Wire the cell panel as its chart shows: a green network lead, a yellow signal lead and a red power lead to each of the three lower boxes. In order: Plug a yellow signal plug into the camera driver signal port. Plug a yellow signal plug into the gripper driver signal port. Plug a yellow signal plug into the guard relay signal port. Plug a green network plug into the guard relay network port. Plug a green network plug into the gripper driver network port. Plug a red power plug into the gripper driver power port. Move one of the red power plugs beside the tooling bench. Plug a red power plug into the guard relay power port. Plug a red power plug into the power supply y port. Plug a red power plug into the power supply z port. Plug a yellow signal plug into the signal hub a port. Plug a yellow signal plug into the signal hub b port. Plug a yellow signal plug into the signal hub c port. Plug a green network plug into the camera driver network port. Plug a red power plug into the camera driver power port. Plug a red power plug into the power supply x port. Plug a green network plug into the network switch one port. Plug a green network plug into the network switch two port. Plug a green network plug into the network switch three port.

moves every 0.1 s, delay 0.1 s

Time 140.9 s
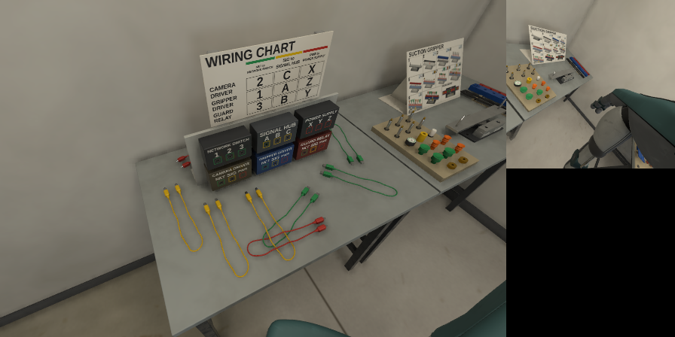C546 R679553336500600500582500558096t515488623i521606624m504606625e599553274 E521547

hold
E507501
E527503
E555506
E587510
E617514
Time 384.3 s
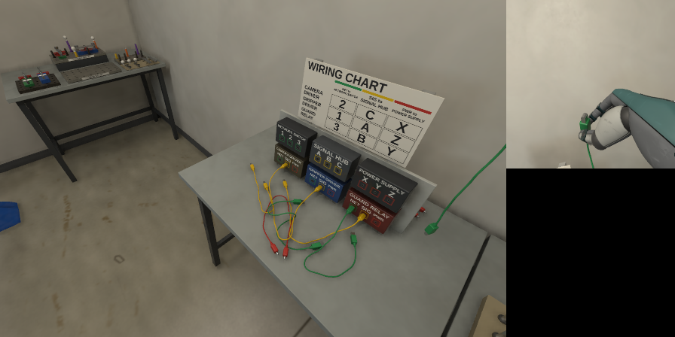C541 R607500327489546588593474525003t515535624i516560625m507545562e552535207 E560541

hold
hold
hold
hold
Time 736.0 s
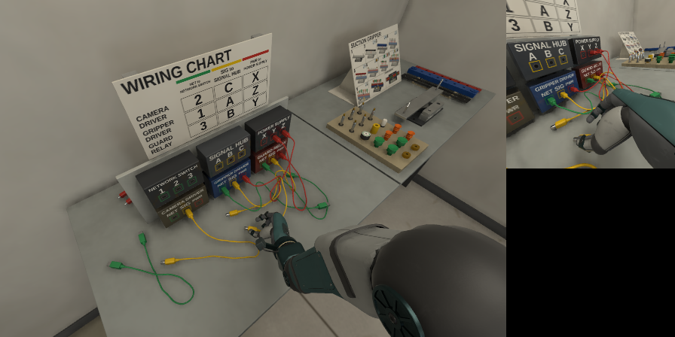C548 R505662334433566534546501589016t515525625i515569625m506543574e539547259 E553549

R501492496498499498500
hold
R500499499
hold
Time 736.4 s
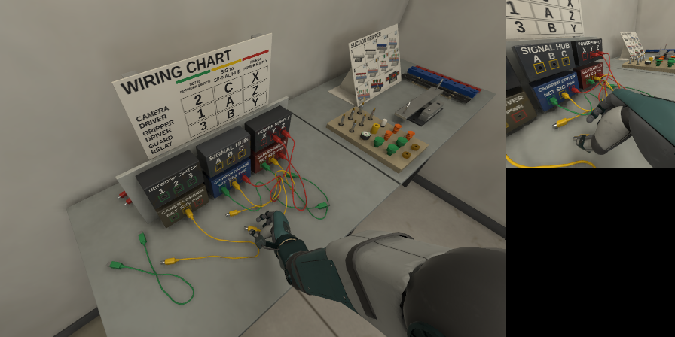C548 R506658332435569531544502590016t515525625i515569625m506543574e541544254 E553549

hold
hold
B501500501
B509500507
B524500518
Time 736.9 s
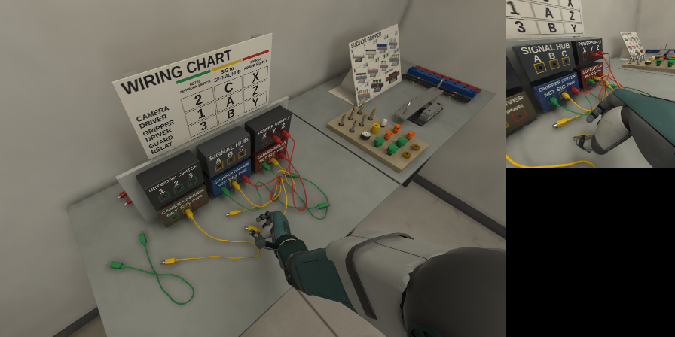C548 R506658332435569531544502590016t515525625i515569625m506543574e541544254 E553549

B540501530
B550502538
R500500500 B552502540
B547501535
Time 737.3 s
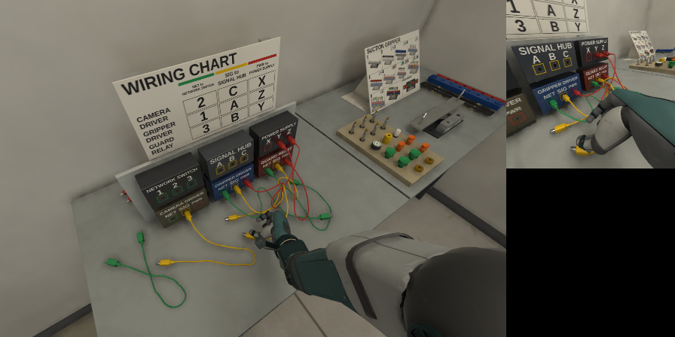C548 R505658332435569531544502590016t515525625i515569625m506543574e539544252 E553549

B537501527
B521500516
hold
R499499499500500499500
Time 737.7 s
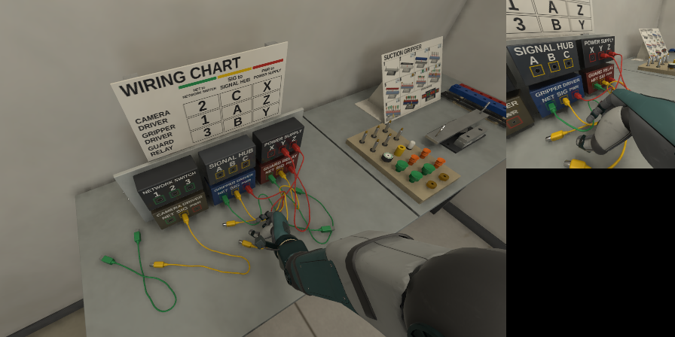C548 R505659331434569531544502590016t515525625i515569625m506543574e540544253 E553549

hold
hold
hold
hold
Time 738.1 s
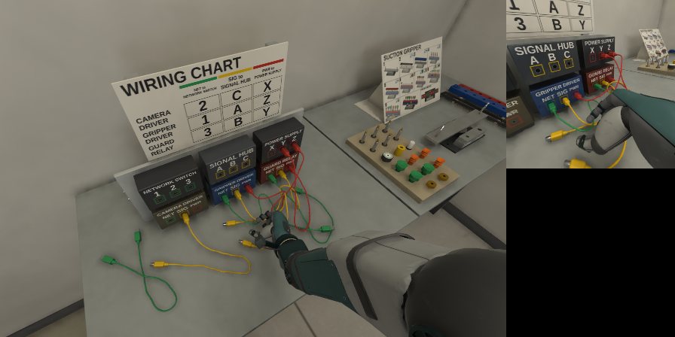C548 R506658332435569531544502590016t515525625i515569625m506543574e541544254 E553549

R499500497500499499500
R497501494500498498500
R494502491499496497500
R493504489499495495500
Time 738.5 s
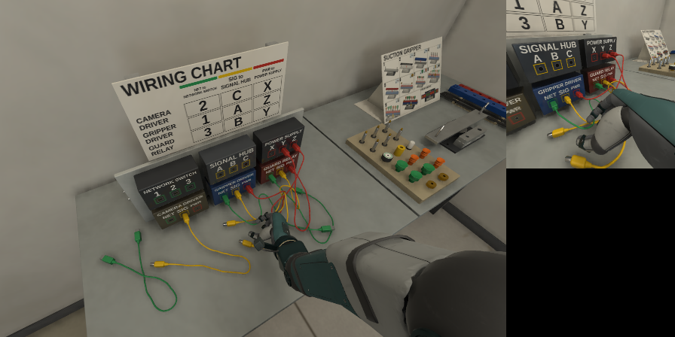C548 R505659330435571529542501591016t515525625i515569625m506543574e541544253 E553549

R493509487499494494500
R492513487499494494500
R493515491499495496500
R495515495499497497500
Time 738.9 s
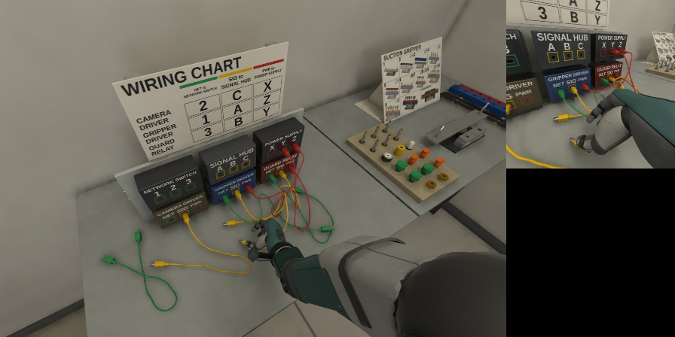C548 R502663325439576523534500594016t515525625i515569625m506543574e539544253 E553549

R498513497
R499509499
R500505499
hold
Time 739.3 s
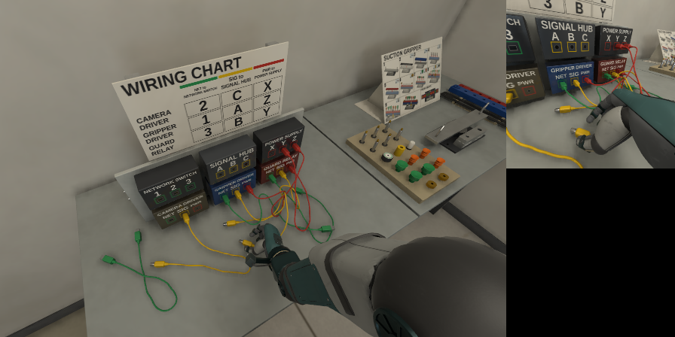C548 R501668324440577521532500595016t515525625i515569625m506543574e537546257 E553549

hold
hold
R499501500500500500500
R499503500500500501500
R499504500501501502500
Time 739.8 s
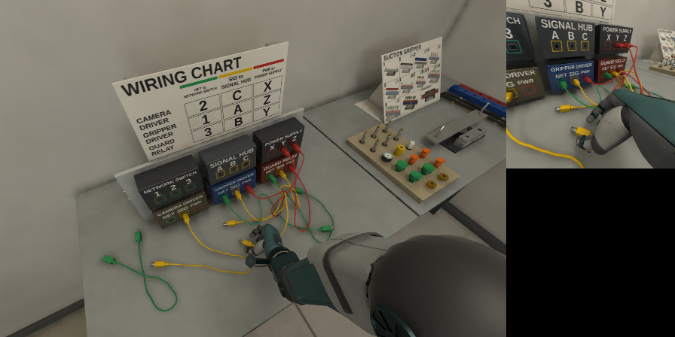C548 R501668324440577521532500595016t515525625i515569625m506543574e537547258 E553549

R498505500501501502500
R498505499
R499504500500500501500
R500504499
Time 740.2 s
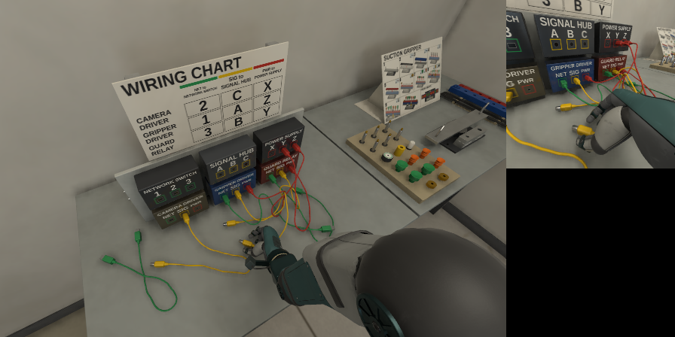C548 R500670324438576522533500594016t515525625i515569625m506543574e536549260 E553549

R501504500
hold
R501501500
R500501499
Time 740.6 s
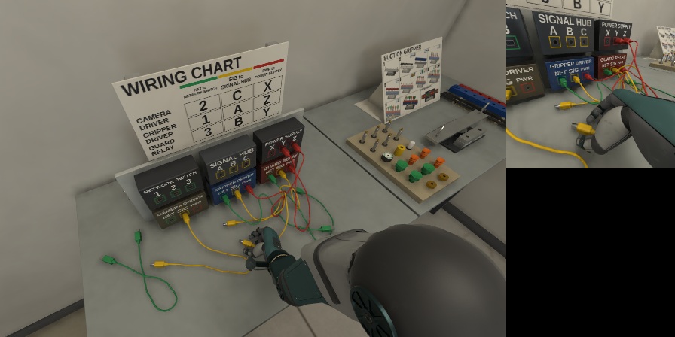C548 R500672324438575522534500594016t515525625i515569625m506543574e535550261 E553549

hold
R500502500
hold
R500500500
hold
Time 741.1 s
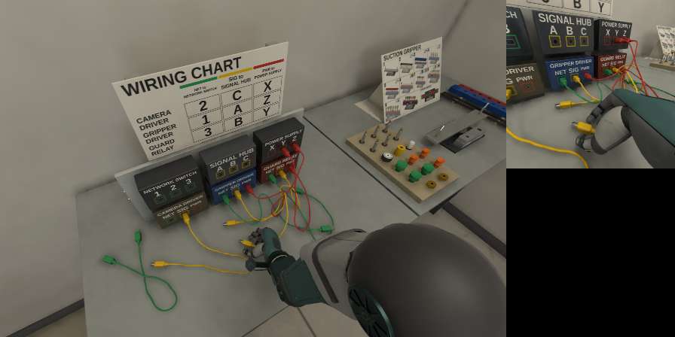C548 R500672324438575522533500594016t515525625i515569625m506543574e535550262 E553549

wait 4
R501499501
R501499502t500506500i500495500
hold
R500500501500500500500i500495500
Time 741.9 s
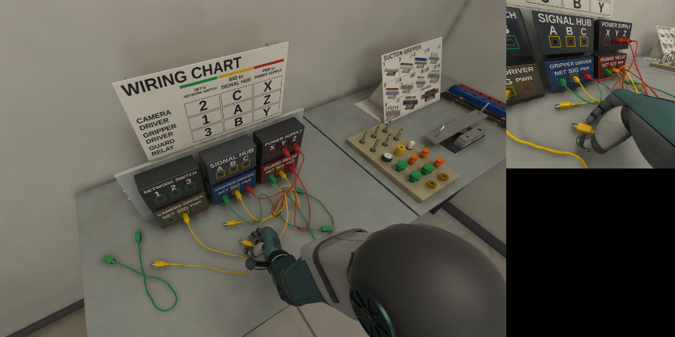C548 R500672324438575522534500594012t515528625i515567626m506543574e535550261 E553549

R500500500t500505500i500495500
Rt499505500i500495500
Rt500505500i501494500
Rt500501499i500498499
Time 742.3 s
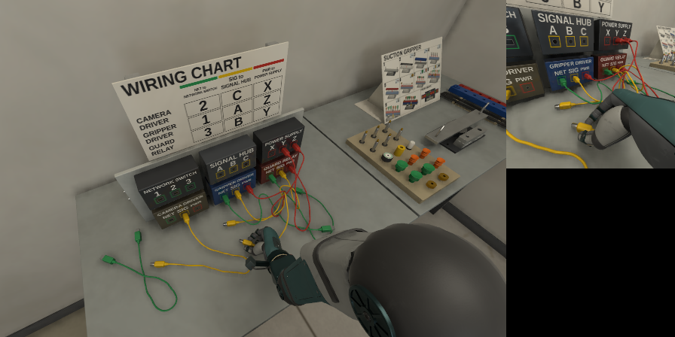C548 R500672324438575522534500594005t515533625i515562626m506543574e535550262 E553549

Rt502515494i503485494m500500499
Rt503529487i505472486m500500497
Rt505538480i507465480
Rt505537481m500500497
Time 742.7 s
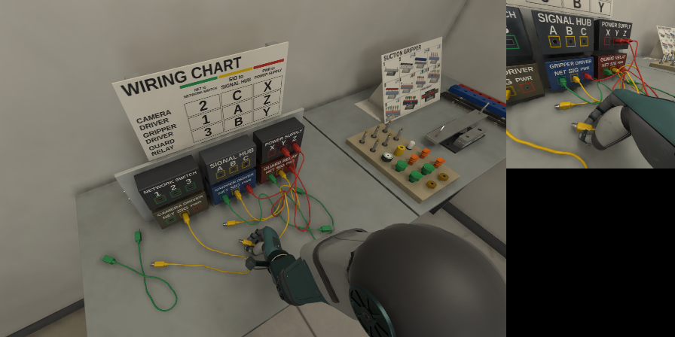C548 R500672324438575522534500594002t515535624i517559625m506543572e535550262 E553549

Rm500500497
Rm500500497
Rm500500497
hold
Rm500500497
hold
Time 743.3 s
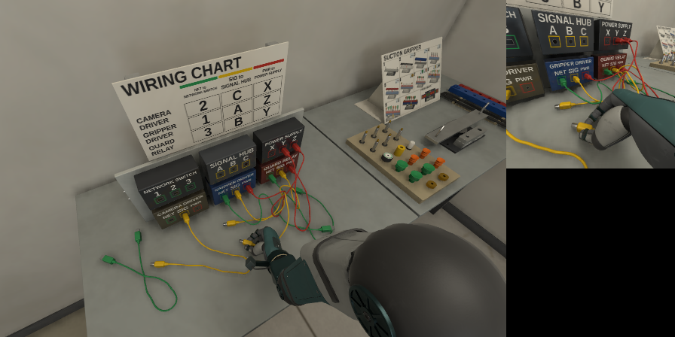C548 R500672324438575522534500594001t515535624i516559625m506544567e535550262 E553549

R501499500m500500497
R501495500
R501491500
R500485500500501501500m500501499
R500480500499502502500
